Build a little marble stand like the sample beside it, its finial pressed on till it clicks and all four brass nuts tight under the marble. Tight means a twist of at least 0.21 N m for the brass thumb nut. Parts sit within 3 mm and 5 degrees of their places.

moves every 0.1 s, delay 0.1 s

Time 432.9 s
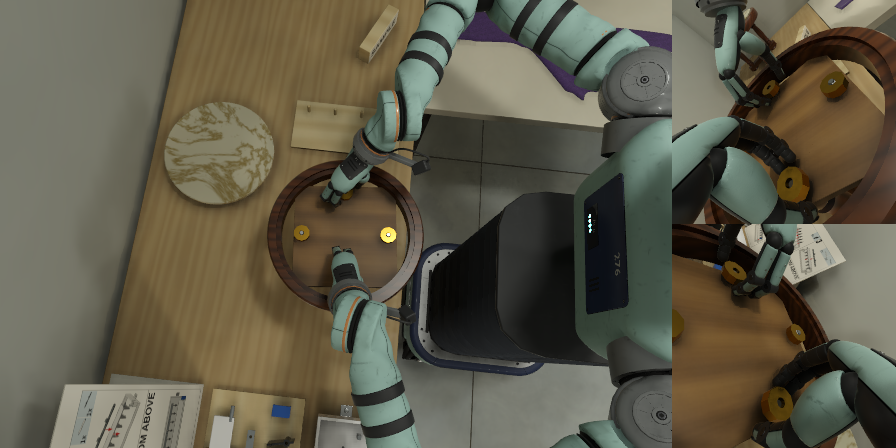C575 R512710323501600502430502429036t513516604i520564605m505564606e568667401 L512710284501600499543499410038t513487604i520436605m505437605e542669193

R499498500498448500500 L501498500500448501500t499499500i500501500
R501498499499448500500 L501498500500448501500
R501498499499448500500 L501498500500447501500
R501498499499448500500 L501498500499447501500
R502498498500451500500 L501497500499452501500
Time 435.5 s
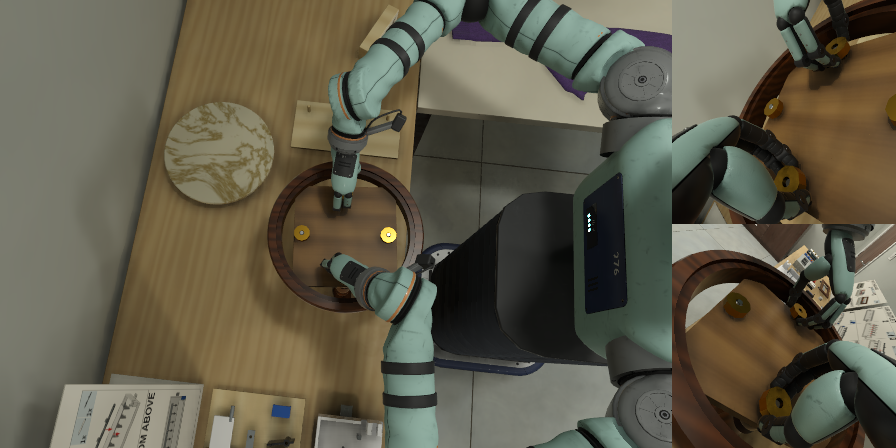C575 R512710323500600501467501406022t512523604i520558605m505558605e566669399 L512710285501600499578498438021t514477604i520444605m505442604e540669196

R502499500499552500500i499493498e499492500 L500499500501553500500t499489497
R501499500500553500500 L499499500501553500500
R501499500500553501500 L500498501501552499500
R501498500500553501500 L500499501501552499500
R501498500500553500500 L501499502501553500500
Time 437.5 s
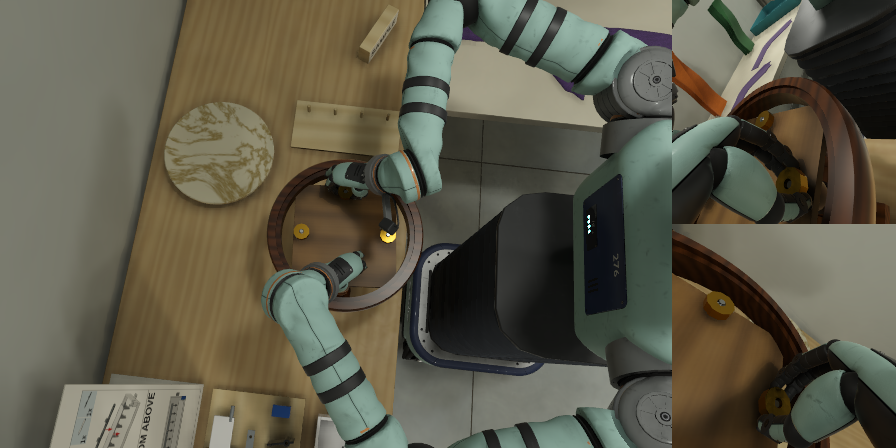C575 R512710323500600500410500543022t513523604i520557605m505557605e555656385 L512710284500600500429499429022t513479604i520446605m505444605e535672211

R501498501500476500500t500499500i500502500m500502500 L501499502500477500500t500501500i500498500m500498500
R502499500500464500500t500499500i500503500m500503500 L501499501500464500500t500501500i500497500m500497500
R502499500500454500500t500498500i500503500m500503500 L502498499500453500500t500501500i500496500m500496500
R501499500499449500500t499494500i500504500m500505500 L502498499501449500500t501503500i500493500m500495500
R501499500499448501500m500503500 L501498500501449500500e510493477
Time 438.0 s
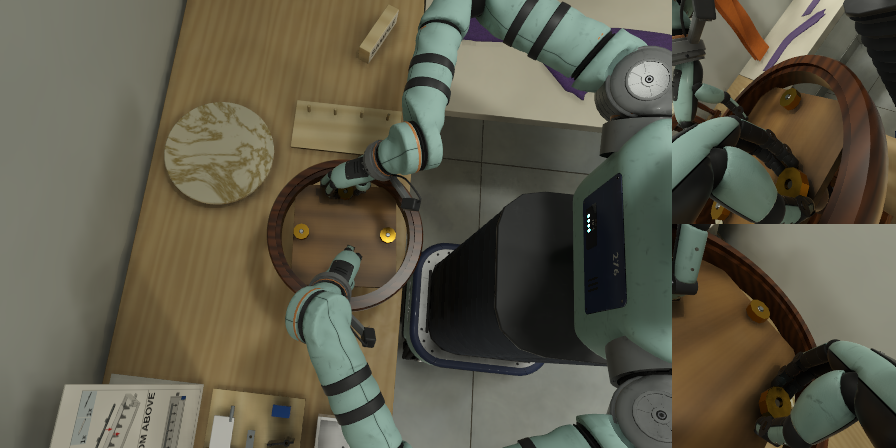C575 R512710324501600500401501490028t513520604i520561605m505560605e563663396 L512710285500600498476498403028t513483605i520443605m505441605e539672200

R500499501499448501500m500502500 L501498500501449500500t500502500i500495500m500497500
R500499501499448500500 L501499500501448501500
R500498500499449500500 L501499499500448501500
R500498499499449500500 L501498499500448500500
R501498499499448499500 L501498500500448501500
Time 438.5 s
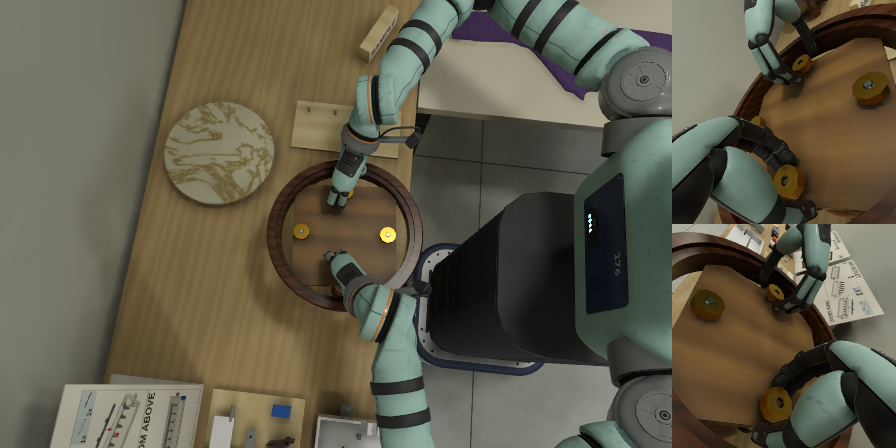C575 R512710324500600501454501411036t513515605i520563605m505563605e568667401 L512710284501600499568499427036t513485605i520437605m505437605e541667194

R501499499499448499500 L501498500500448501500
R501498498500448500500 L501498500500448501500
R502498498500452500500 L501498500499452501500
R502498498500470499500 L501497499498470501500
hold
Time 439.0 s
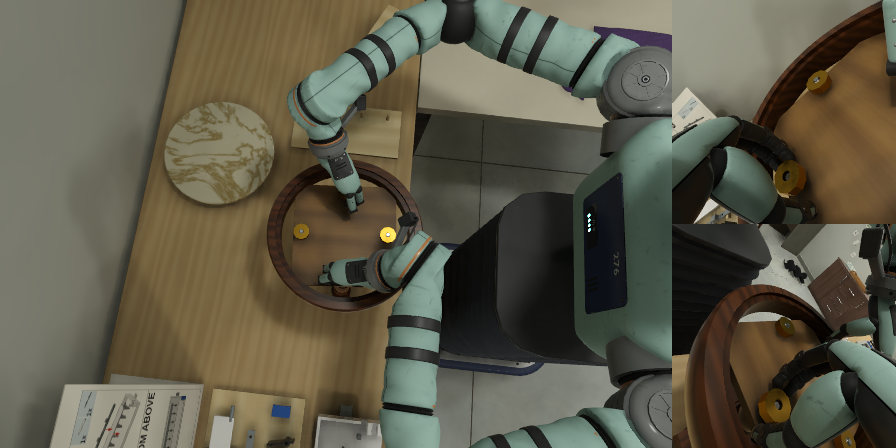C575 R512710324499600499548499412036t513515605i520563605m505563605e557670386 L512710285501600501599499515036t513485605i520437605m505436605e533657213

hold
hold
hold
hold
hold
R501499499
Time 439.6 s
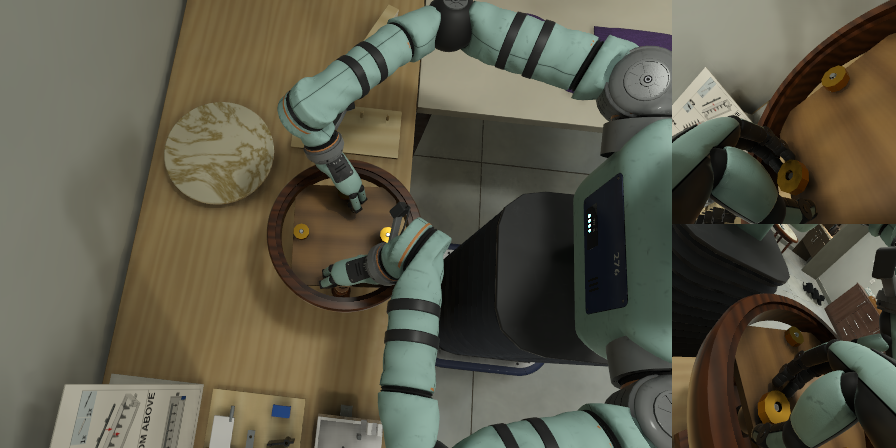C575 R512710323500600499555499417036t513515605i520563605m505563605e555670384 L512710284500600500597500524036t513485605i520436605m505436605e533655216

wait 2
R501498500500501501500t500504500i500497500m500497500 L501498500500501500500t500496500i500502500m500502500
R501498500500504501500t500509500i500492500m500491500 L501498500500504500500t500490500i500508500m500508500
R501499500500510500500t500513500i500488500m500488500 L501499500500510500500t500487500i500511500m500511500
R501499499500519500500t500503500i500499500m500499500 L501499500500519500500t500492500i500504501m500506501
R501499499500533500500t501506498i499499499m500500499 L502499499501533500500t500500499i499498500m500499499
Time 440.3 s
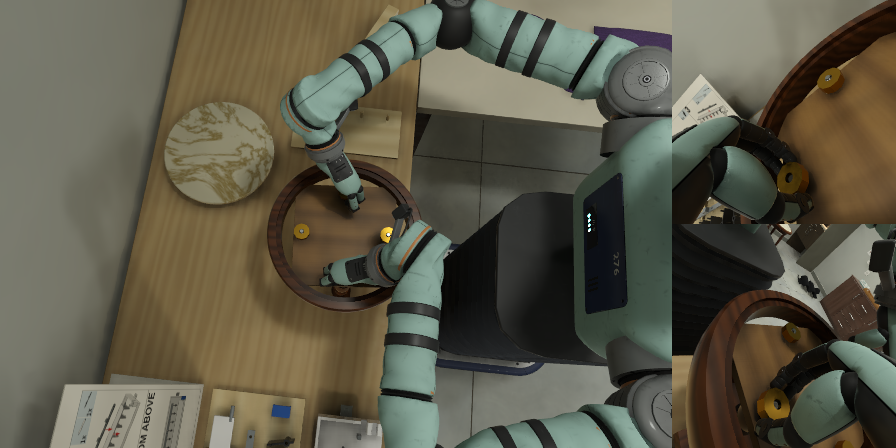C575 R512710323500600499549500413024t513521605i521557606m505556606e556670385 L512710284500600499599500516024t513478605i521442605m505441605e533656214

R502499500500546500500t502512496i498497498m500498497 L503500500501546500500t500495498i499500499m500501498
R502498500500551500500t502513497i499495499m500496498 L502499500500552500500t500490496i499504498m500504497
R502498500499552500500t503513497i499494499m500495499 L501499499500553500500
R502498499499552500500m500495499 L500499499501553500500t500489497i499506499m500508498
R502498499499552500500i499493499 L500498499502553500500
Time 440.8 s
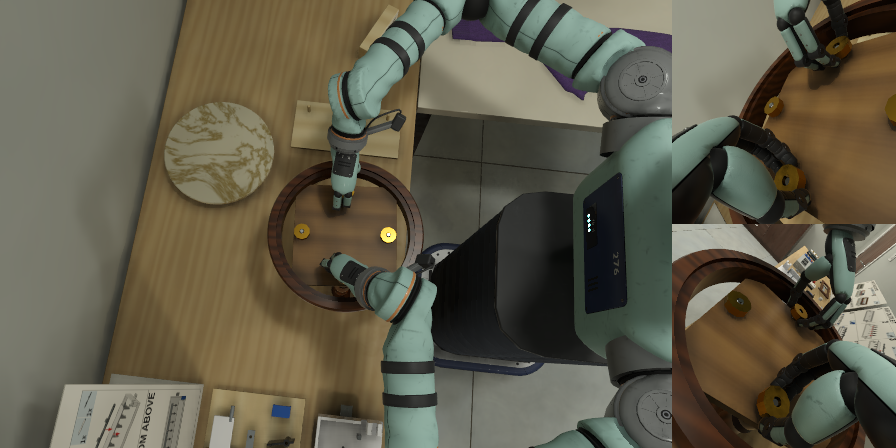C575 R511710324500600501467501406022t511522604i520557605m505556604e566668399 L512710285501600498578498438022t514476604i520442605m505441605e540667197

R502499499499552500500t504513497 L500498500502553500500e503512499
R502498498500553500500 L500498500501552500500i500504499m500506498
R502498498500553500500 L500499500501552500500
R502498498500553501500 L501499501501553499500
R501498498501553501500 L502498502500553499500
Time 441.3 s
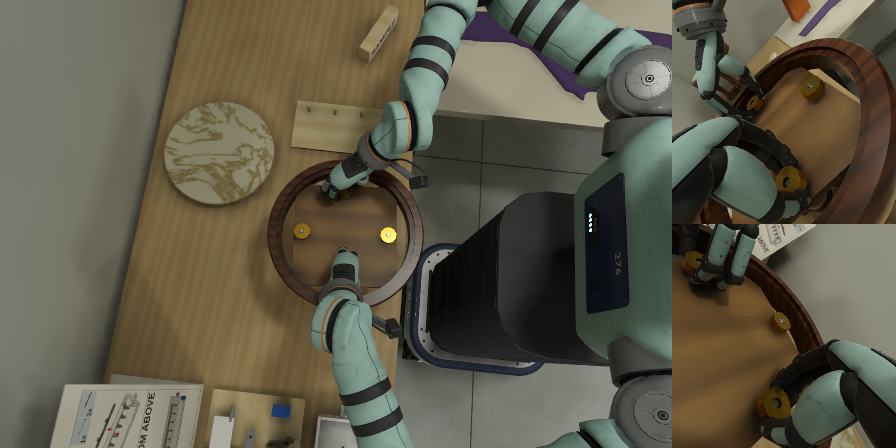C575 R512710324501600499403501477021t510522604i520556605m505556605e565661398 L512710284500600499489499401021t514477604i520444605m505443604e540672198

R501498498501549500500 L502498502501549500500t498488497i500502500m501504499
R501498499501530501500 L502498502501531500500t497487496i500501500
hold
R501498499501502500500t507514496i500495498 Lt496487496m500503499
hold
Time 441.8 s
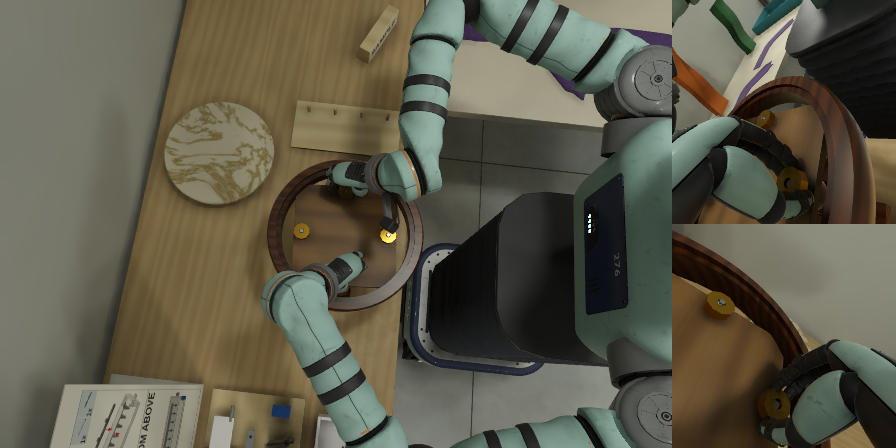C575 R512710324499600499410500543021t509522604i520556605m505556605e555655385 L511710284500600500429500429022t515478604i520445605m506443604e535672211

hold
R500498499500499500500t505510498i499496499m500496499 Lt497490498m500502500
R500498499500496500500t501503500i500498500m500499500 L503498502500497500500t499496499i500501500m500501500
R500498499501487500500t500499500i500501500m500501500 L502498502500488500500t500501500i500499500m500499500
R501498499500477500500t500499500i500501500 L502499502500477499500t500501500i500498500m500498500
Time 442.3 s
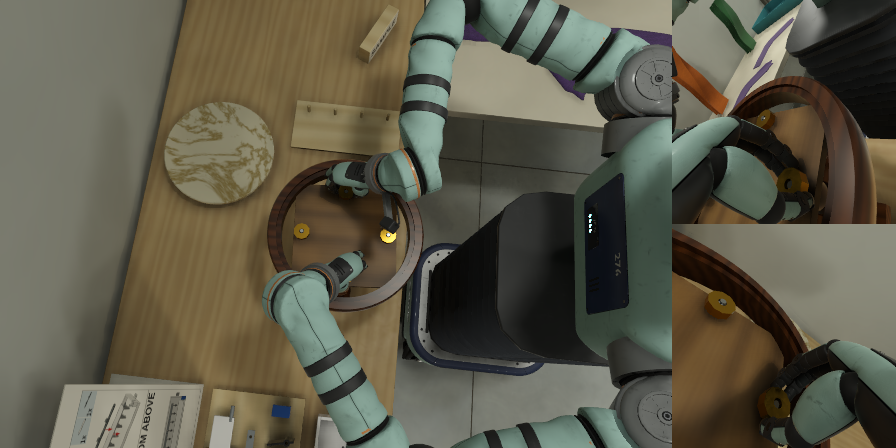C575 R512710324500600499409500541022t510522604i520557605m505556605e555655386 L512710284499600500431500428023t514480605i520445605m505444605e535672211

R501498499500464500500t500499500i500502500m500502500 L502499501500463500500t500501500i500497500m500497500
R501499500500453500500t500498500i500503500m500503500 L501499500500453500500t501501500i500497500m500497500
R501499500500449500500t500495500i500506500m500506500 L501498499501450500500t501503500i500495500m500495500
R501498501499448501500t502494500i500505500 L502498499501449500500t500503499i500495500
R501499501499448501500t502496500i500503500 L501498500500448500500t499503500i500495501
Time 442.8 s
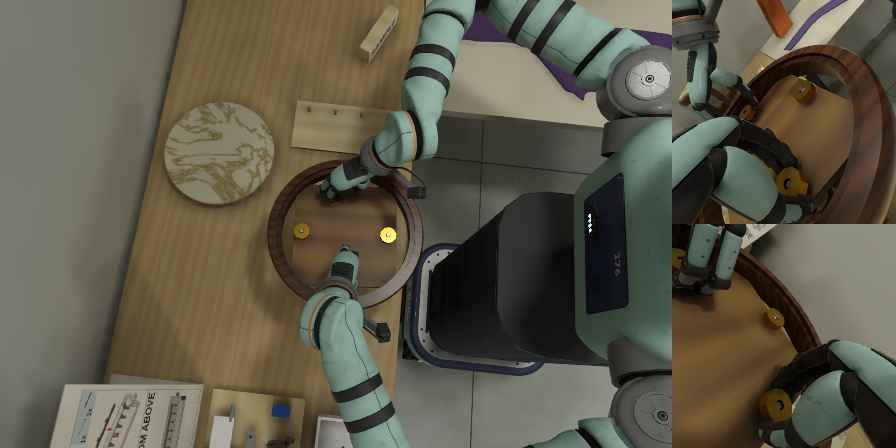C575 R512710323501600501405501470029t510518604i520561605m505560605e565662398 L512710285500600499496499400030t514483605i520441605m505440605e540671197

R500499501499449500500 L501498500500448500500t498501500
R499499500499449500500t501500500 L501499499501449501500e496495506
R499499500499448500500t501500500 L501499499501448501500
R500498499500448500500 L500498500500448501500
R502498498500448499500 L501498500499448501500
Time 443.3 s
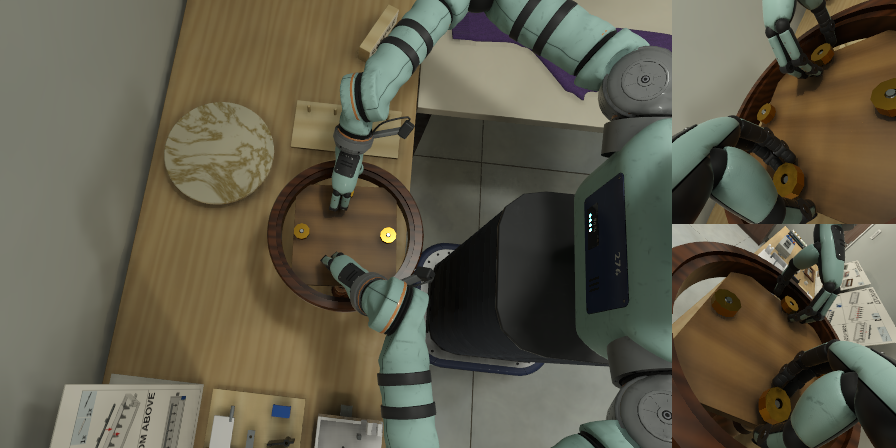C575 R512710324500600500473500404036t512515604i520563605m505564605e566667399 L512710284501600500582499442036t513485605i520436606m505437605e540665196

R502498499500448499500 L501498500499448501500
R502498499500452500500 L501498499499452501500
R502498499500470500500 L501497499499470501500
hold
R502498498501498500500
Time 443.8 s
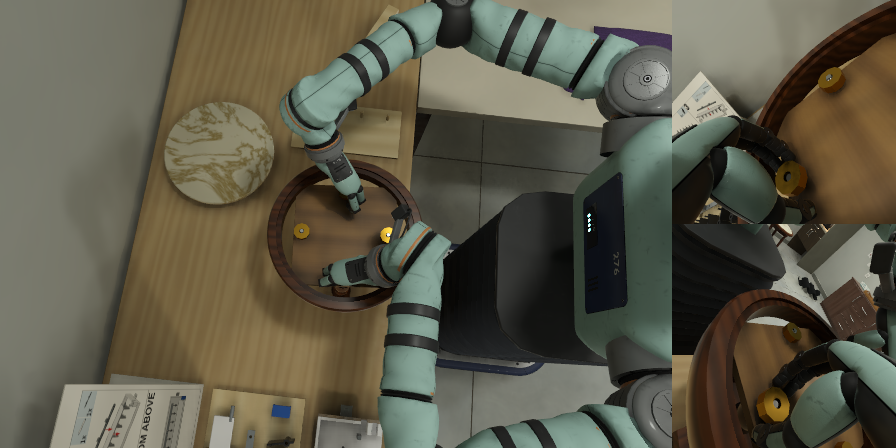C575 R512710323500600499554499416036t512515604i520563605m505564605e555669384 L511710285500600501597500523036t513485605i520436606m505437605e533655215

L502498499499500500500
hold
hold
R501499500500502500500t500503500i500497500m500497500 L501499500500502500500t500496500i500504500m500502501
R501499500500504500500t500509500i500492500m500492500 L501499500500504500500t500491500i500509500m500508501
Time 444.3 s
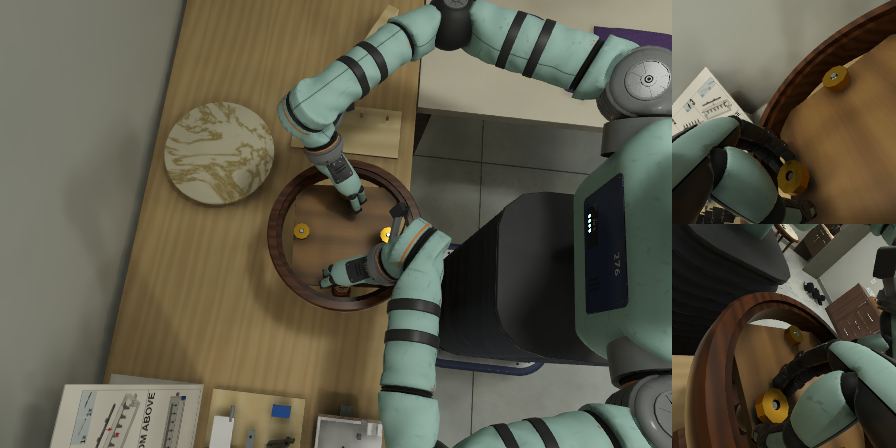C575 R512710323500600499556500417036t512515604i520563605m505564605e555669383 L512710284500600500597500524036t513485605i520436606m505437605e533654216

R502498500500510500500t500512500i500488500m500488500 L501498500500510500500t500488500i500512500m500511500
R502498500501519500500t500504500i500496500m500496500 L502498500500519500500t500499499i500501499m500500499
R501499500501533500500t501504499m500500499 L502499500500533500500t500497499i499501499m500499499
R501499500500546500500t502509497i499497498m500499498 L502499500500546500500t501492497i499503498m500501498
R502498500499552500500t503513496i499495498m500497498 L502499499500552500500t501490497i499506498m500504498
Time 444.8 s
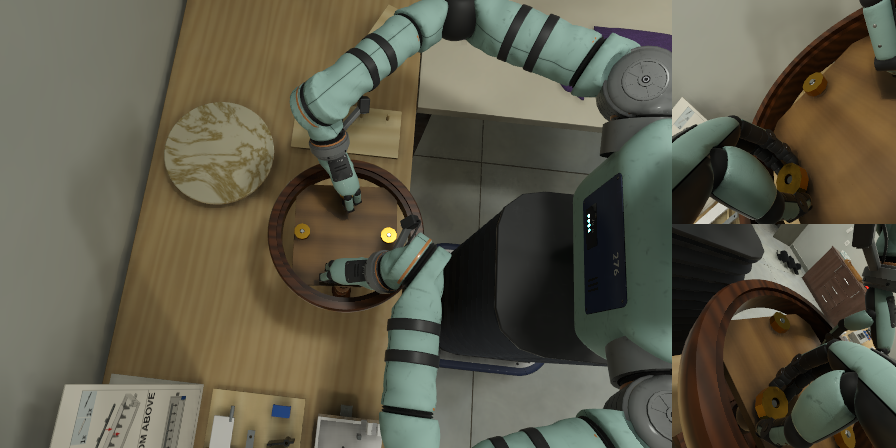C575 R511710323500600501526501404024t511520605i521557606m505556605e559669390 L512710285501600500600499492026t513479604i520441606m505440605e535661208

R502498500499553500500 L501499499501553500500t501489497i499507498m500507498
R502498500499553500500t504513497i499493499m500495499 L500498499501553500500t500490498m500507498
R502498499499553501500 L500498499501553500500
R502498498500553501500 L500499500501553500500i500505499
R502498498500553500500 L500499500501553500500t499489497
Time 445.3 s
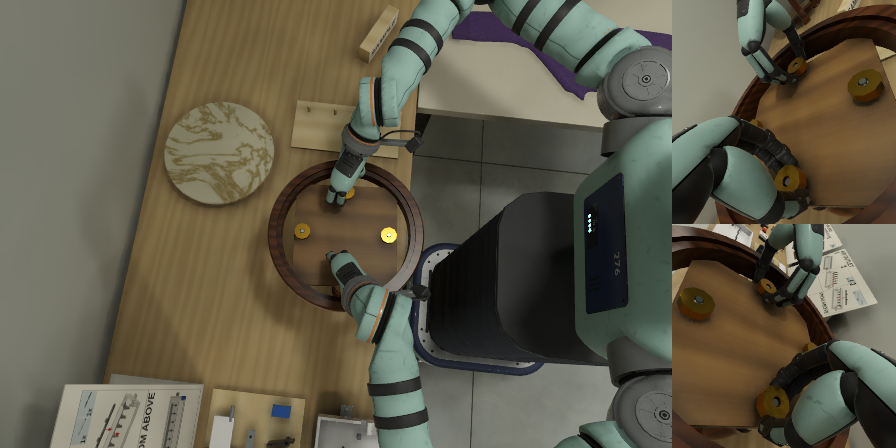C575 R512710324500600500432501427021t511522604i520557605m505555604e568663402 L512710285500600498547498411021t514477604i520444604m505442605e541667193

R501498498499553500500 L501498500501553499500
R501498498500553501500 L501498501501553499500
R501498498501553501500t506514497 L501499501501554499500
R501498498501549501500 L502498502500550499500i499502500m500503499
R500498498501530501500 L502498502500530499500
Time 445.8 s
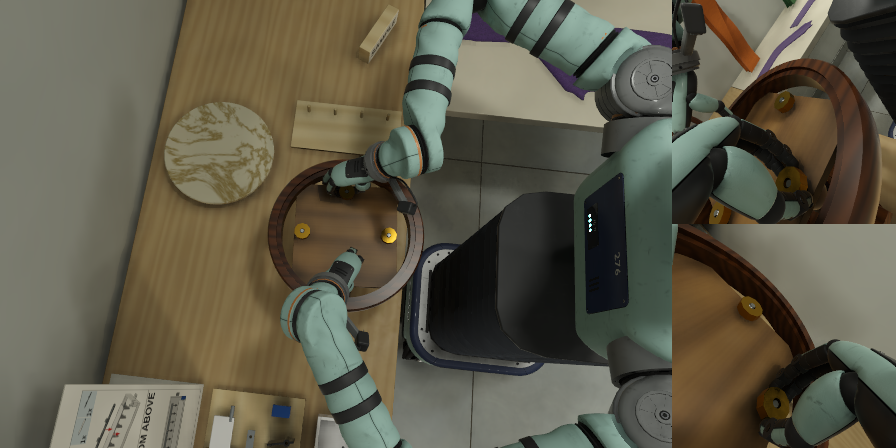C575 R512710324501600499402501519021t510521604i520556605m505555604e559657391 L511710284499600500449499414021t514478604i520445604m505443604e537672205

R500498498501511500500 L502498502500511499500t498487497
R501498498501502500500t508514496 Lt497486496
Lt497487496
Rt506509498i499494499m500496499 Lt497490498m500502500
R500498498500499500500t501503500i499498500m500498500 L502498502500499500500t499497499i500501500m500501500
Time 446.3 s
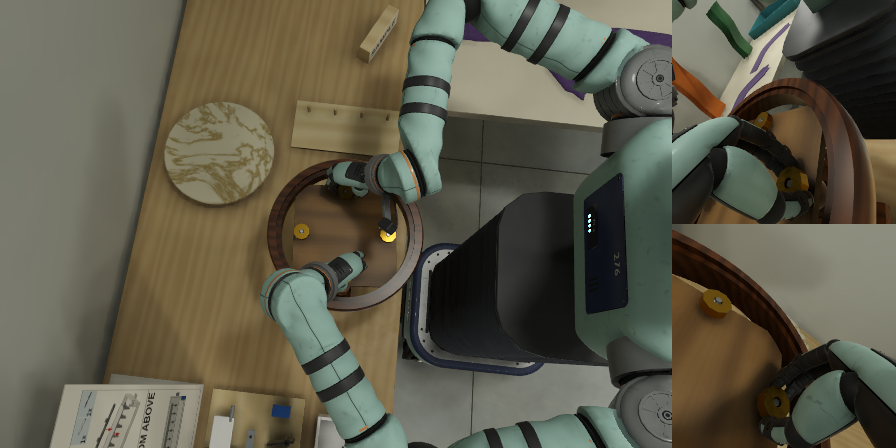C575 R512710324500600500411500545021t511523604i521557606m505556605e555653384 L511710284500600500427500431022t515479604i519445605m505444604e535671212

R500498498500496500500t499499500i500500499m500501500 L502498502500496500500t500501500i500499500m500499500
R501498498500487500500t499499500i500501500 L502499502500487500500t500501500i500498500m500498500
R501499499500477500500t500498500i500502500m500502500 L502499501500477500500t500501500i500497500m500497500
R501499499500464500500t500498500i500503500m500502500 L502499499500464500500t499501500i500497500m500497500
R501498500500453500500t501494500i500506500m500506500 L501498499500453500500t500503500i500494500m500495500
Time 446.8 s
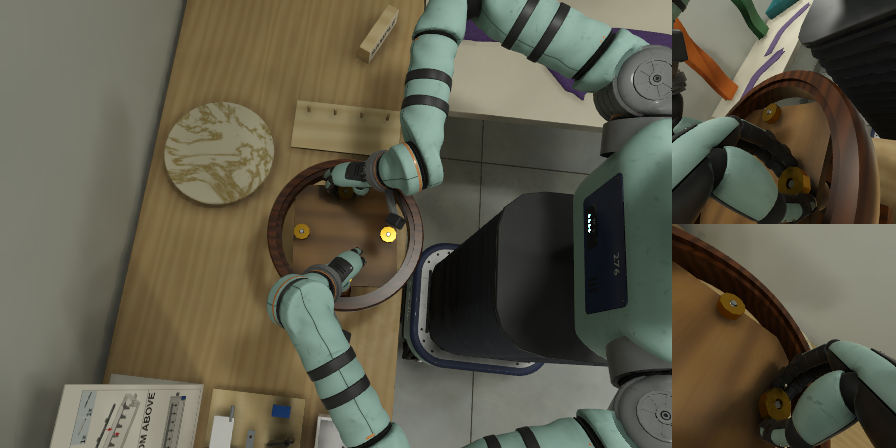C575 R512710323500600499404500526025t509520604i520559606m505558605e557656389 L512710285500600500442500418027t515482605i520444605m505442604e536671207

R502498500500448500500t502495500i500505500m500506500 L501498500500449500500t499503499
R501498501500448501500i500503500 L502498500501448500500t499503500i500496501m500497501
R500499501499448501500t502498500m500501500 L502499499501448500500t498501500
R499499500499448500500 L501499499501448500500i500499500
R499499500499448500500t501500500 L500499499500448500500
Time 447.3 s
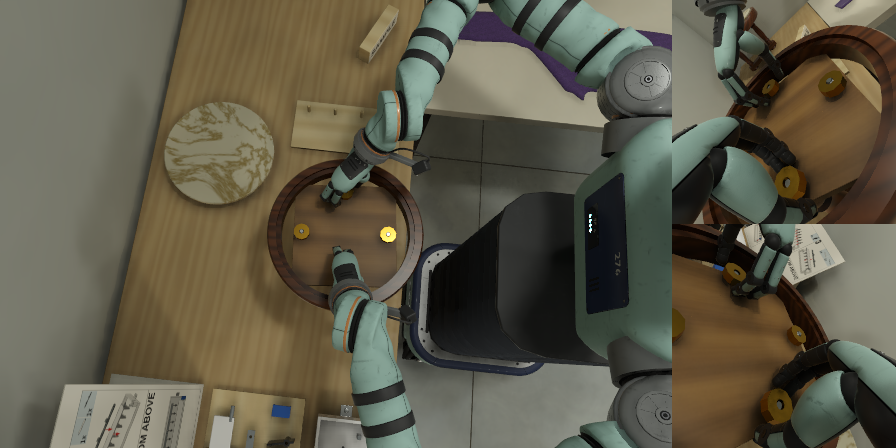C575 R512710323500600501423501436036t511515604i520564606m505564605e568662401 L512710285500600499534499406036t514485604i520437606m505437605e541666193

R500499500499448500500 L500498500500448501500e490495518
R501498499499448499500 L501498500500447501500m500499500
R501498499500448499500 L501498500500448501500
R502498499500448500500 L501498500499448501500
R502498498500451500500 L501497499499451501500
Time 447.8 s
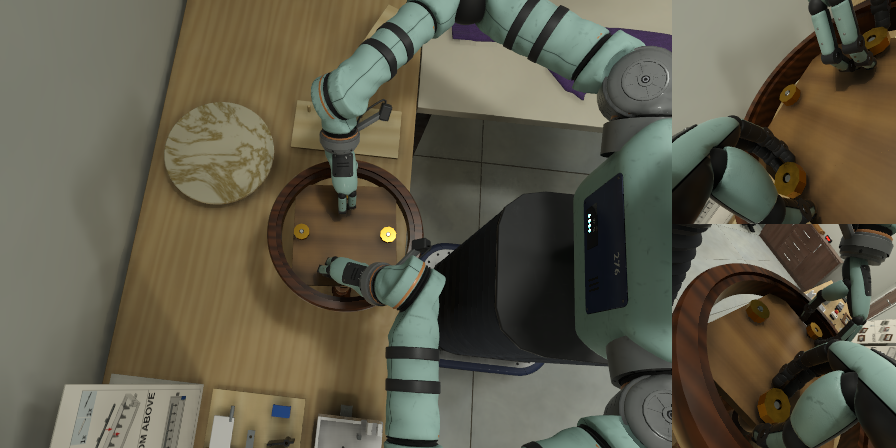C575 R512710324500600500512500401036t512515604i520564606m505564605e561668393 L512711285501600501597499478036t513485604i520437605m505436605e536661204

R502498498500469500500 L501497499498470501500
L501497499498490501500
R502498499
L502498500
hold
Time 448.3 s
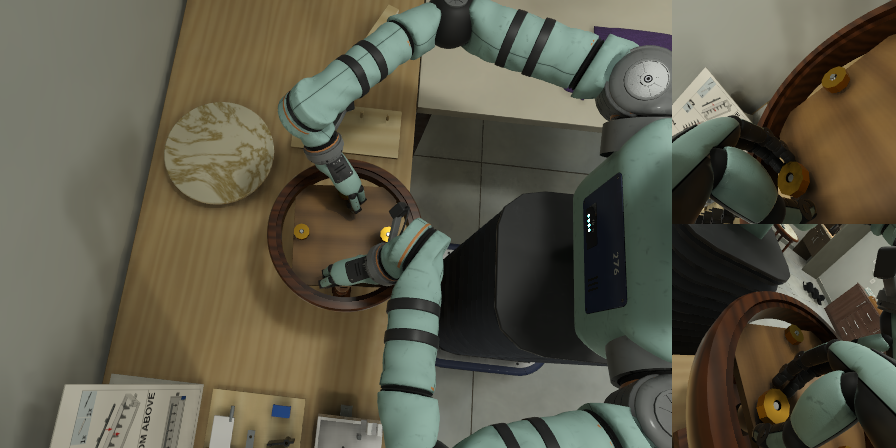C575 R512710323500600499556500417036t512515604i520564606m505564605e555668384 L512710284500600500597500524036t513485604i520437605m505436605e533653216

hold
R501499500500501500500t500505500i500493500m500494500 L501499499500501500500t500494500i500505500m500506500
R501499500500504500500t500511500i500488500m500489500 L501499499500504500500t500488500i500511500m500512500
R501498499500510500500t500511500i500488500m500488500 L501498500500510500500t500488500i500511500m500512500
R502498499500519500500t500502500m500494499 L502499500500519500500t500499499i500499499m500499499
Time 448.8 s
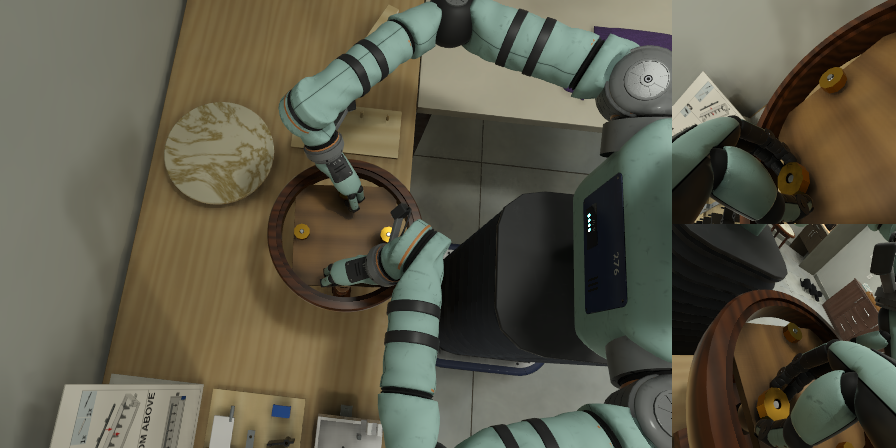C575 R512710323500600499551500414024t513520605i521557606m505557606e555668384 L511710284500600500598500519024t513479605i520442606m505442606e533654216

R502499500500534500500t501503499i499496499m500499499 L502499500500533499500t501496498i500499499m500500498
R501499500500546500500t502509498i498495498m500498498 L502499500500546499500t501491497i499502499m500502497
R501498501500552500500t503515496i498494498m500495498 L502499499501552500500i499505499m500505498
R501498501500553500500t503516496i498493498m500494498 L501499499501554501500t500490498i499508499m500508498
R501498500499553500500 L501499500501554500500
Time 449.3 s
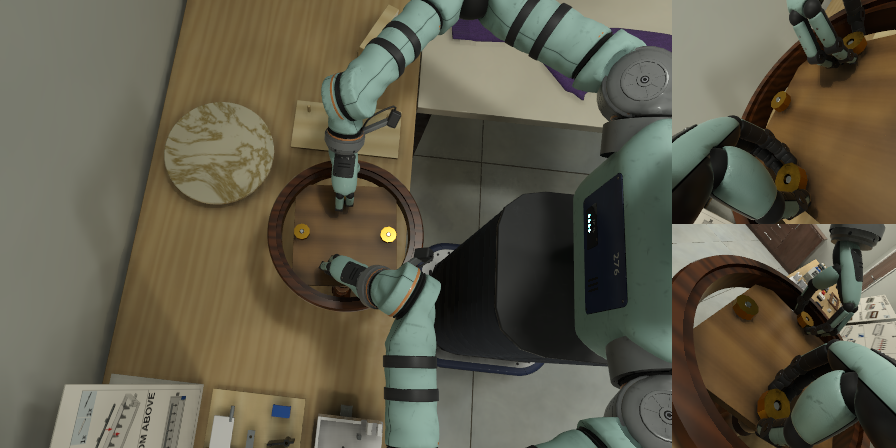C575 R512710323500600501476501403022t512521604i520555606m505555605e564667397 L512710284501600499584499446023t513476604i519441605m505441605e538664199

R501499500499553501500 L501499500501553500500m500508498
R502499500499552501500 L500499500501553500500t500489497
R502498500500553500500 L500499500501553500500
R501498500500553500500 L500499500501553500500
R501499500500553501500 L501499501500553500500
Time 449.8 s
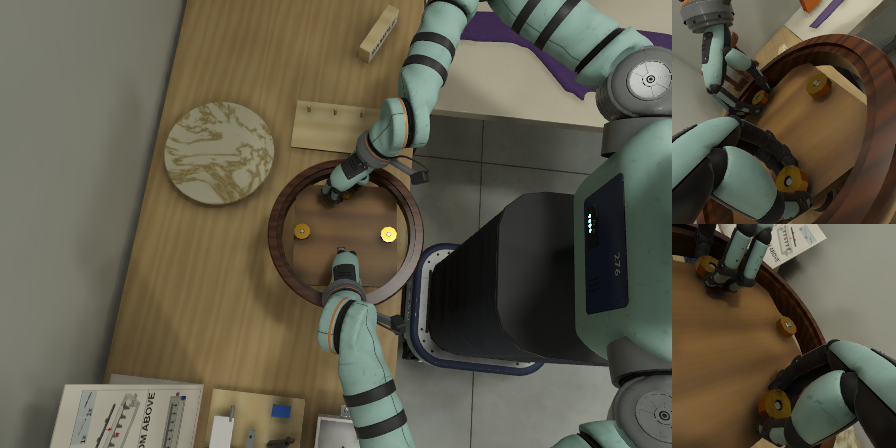C575 R512710323501600500405501469021t511521604i520555606m505555605e566659400 L512710284500600499497499400022t513478604i519444605m505443605e541668195

R501498500500553500500 L502499501500553500500
R502498500501549500500 L502499502500549500500
R502498500502531501500 L502498502500531500500i500503499m500504499
L502498502499511500500
R502498499501502500500
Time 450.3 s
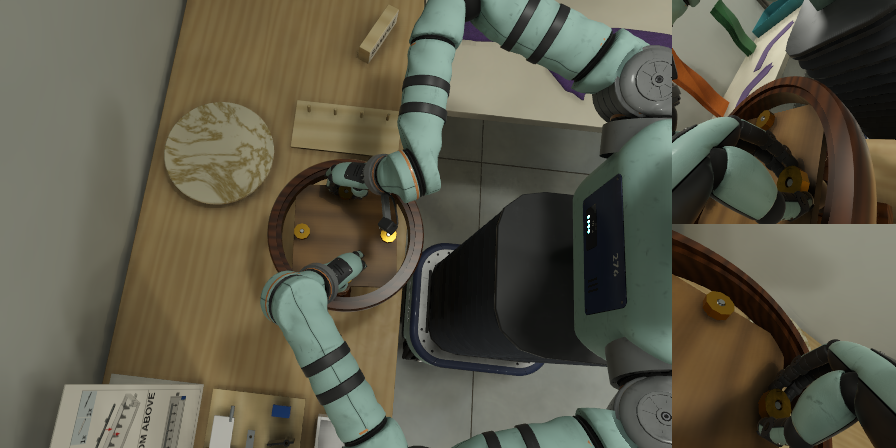C575 R512710323499600499410500544021t511521604i520555606m505555605e555653385 L511710284500600501428501431022t514479604i520445605m505444605e535670211

R502498500
R501498500 Lt498486496
Rt503510498i499494498m500494498 L502499501t498490497i500502499m500502499
R501498500500499500500t501503499i500498499m500498499 L502499501500499500500t499497500i500501500m500501500
R501498500500496500500t500499500i500501500m500501500 L502499501500496500500t500501500i500499500m500499500
R501498500500488500500t500499500i500501500m500501500 L502498501499488500500t500501500i500498500
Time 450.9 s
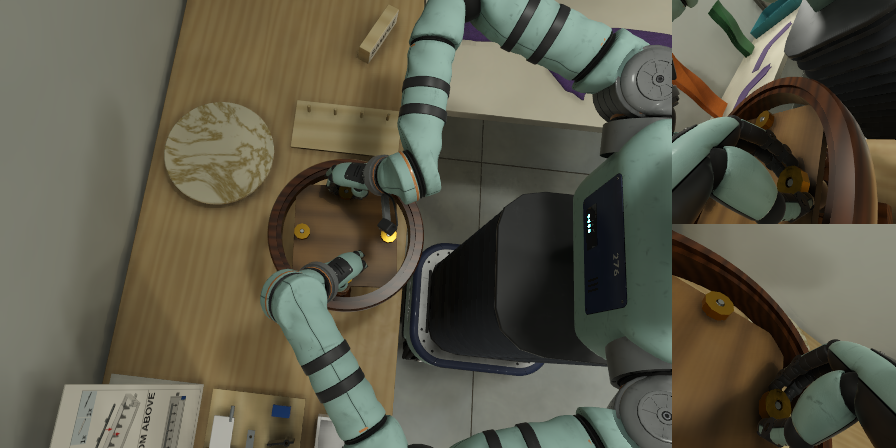C575 R512710323500600499410500544023t511521604i520556606m505556606e554652384 L511710285500600501429501430024t514480605i520445605m505444605e535670211

R502498500500477500500t500498500i500502500m500502500 L502499500499477500500t500501500i500497500m500497500
R502499500500463500500t500498500i500502500m500502500 L502499500499463500500t500501500i500497500m500497500
R501499500500453500500t500494500i499507500m500506500 L501499499500453501500t500504500i500495500m500494500
R501499500500449500500t501495500i499508499m500506499 L501499499500449501500i500495500
R501499500500448500500t501497500i500505499 L501499499500448500500t499502499
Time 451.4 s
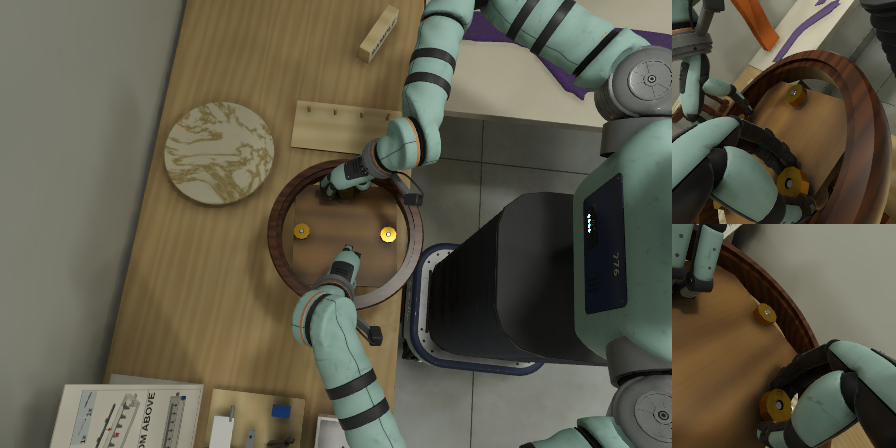C575 R512710323501600500402501481032t511516604i520561606m505561606e562659395 L512711285500600499485499401032t514484605i520440605m505439605e539670200

R500498500499448500500m501502500 L501498500501448500500t499500500
R499498501499448500500t501500500 L501498500501448501500m500499500
R499499501499448500500 L501498499500448501500
R500499500499448500500 L501498499500448501500
R501499499499448500500 L501498500500448501500
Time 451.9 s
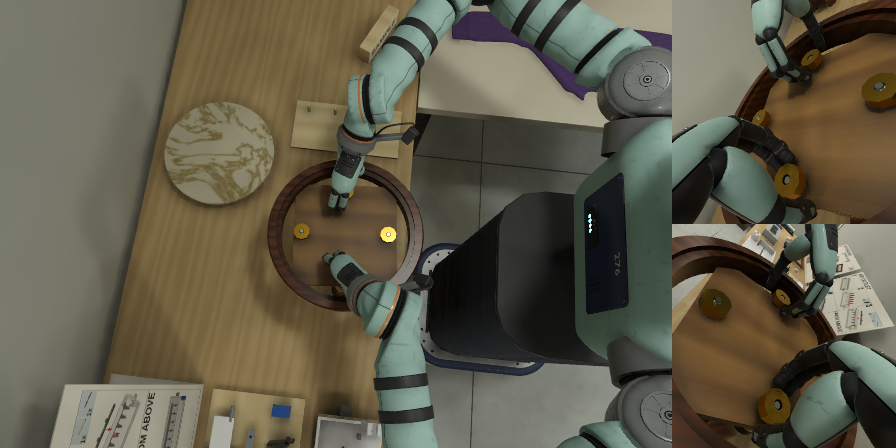C575 R512710324500600501463501407037t512515604i520564605m506564605e567663401 L512711284501600499575499434036t513485605i520437605m505437605e540662194

R501498498499448499500i500499500 L500498500500447501500
R502498498500448499500 L500498500499447501500
R502498498500451500500 L501498500499452501500
R502498499500469500500 L501497500499471502500
L501496499498490502500
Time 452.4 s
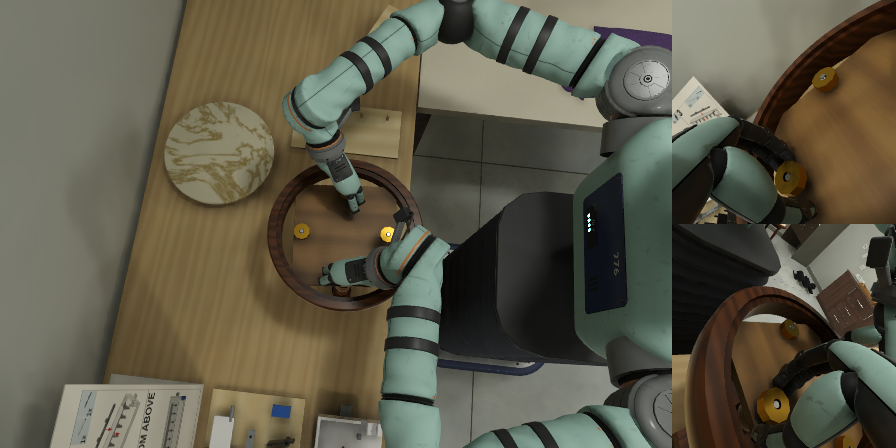C575 R512710323499600499552499415037t512515604i520563605m506564605e556668386 L512711285501600501598499520036t513485605i520437605m505436605e533654214

hold
hold
L501499500500500500500
hold
Rt500505500i500495500m500494500 Lt500494500i500505501m500505501
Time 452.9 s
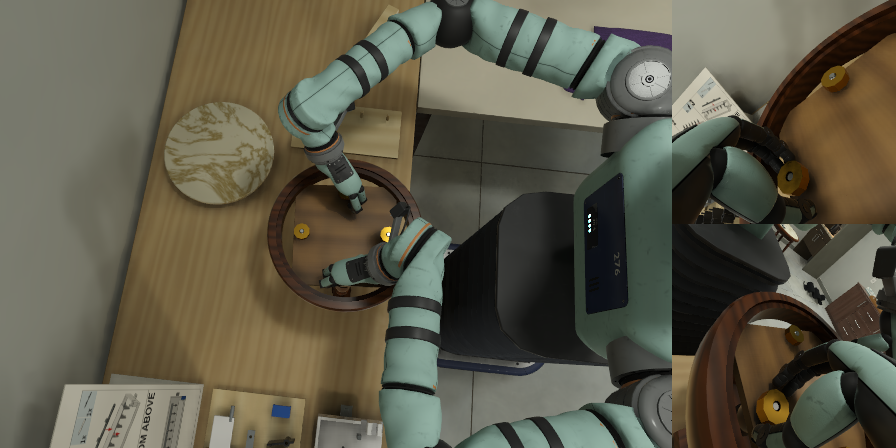C575 R512710323500600500556500417037t512515604i520563605m506564605e555668384 L512710284500600500597500524036t513485605i520437605m505436605e533651217

R501499499500502500500t500511500i500489500m500488500 L501498499500502500500t500488500i500510501m500511501
R501499499500507500500t500512500i500489500m500488499 L502498499500507500500t500488500i500511500m500512500
R502498500500514500500t500507500i500496500m500494499 L502499500500514500500t500498499i500501499m500501499
R502498500500526500500t500502499m500499499 L502499500500526500500t500495497i499502498m500501497
R501499500500541500500t502507498i499496499m499498499 L502499500500541500500t501489496i499504498m500503497
